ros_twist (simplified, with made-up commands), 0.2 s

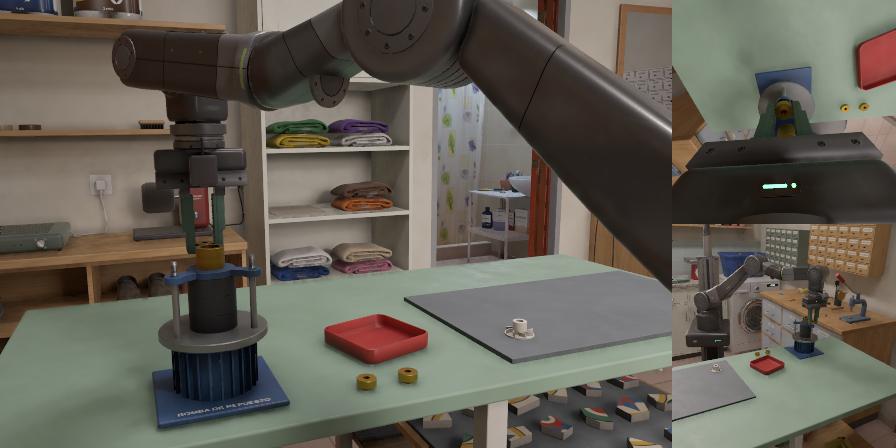R 553 529 182, -1 -1 -100, 33 -95 0, 24. Camera -165 350 318, 99 1 -16, 1 -100 -1

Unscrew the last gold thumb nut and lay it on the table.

twist: {linear: {x: -0.002, y: 0.000, z: 0.005}, angular: {x: 0.00, y: 0.00, z: 0.00}}
gripper: {position: 0.020}
